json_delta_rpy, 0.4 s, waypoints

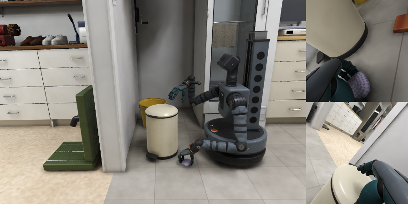R 425 -62 430, 29 28 -91, 70 58 41, 96, tips 15 -13 123, 21 106 124, 4 106 125, -12 107 122, -28 105 102. L 369 131 16, -2 -3 -100, -75 66 0, 58, tips 15 -10 125, 21 -82 125, 4 -85 125, -13 -82 122, -28 -80 110. Camera 549 1454 898, 4 -95 -30, -100 -3 -3

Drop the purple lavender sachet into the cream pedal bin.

{"right": {"position": {"x": 0.2, "y": -0.2, "z": -0.1}, "thumb": {"thumb_x": 0.0, "thumb_y": -0.7, "thumb_z": 0.1}, "index": {"index_x": -0.1, "index_y": -0.3, "index_z": 0.2}, "middle": {"middle_x": 0.0, "middle_y": 0.2, "middle_z": 0.0}, "little": {"little_x": 0.3, "little_y": -0.7, "little_z": -0.2}}, "left": {"position": {"x": 0.0, "y": -0.2, "z": 2.8}, "grip": 0.63, "thumb": {"thumb_x": 0.1, "thumb_y": 1.0, "thumb_z": 0.0}, "index": {"index_x": 0.0, "index_y": -1.1, "index_z": 0.0}, "middle": {"middle_x": 0.0, "middle_y": -1.5, "middle_z": 0.0}, "ring": {"ring_x": 0.0, "ring_y": -1.0, "ring_z": 0.0}, "little": {"little_x": 0.0, "little_y": -1.5, "little_z": 0.0}}}
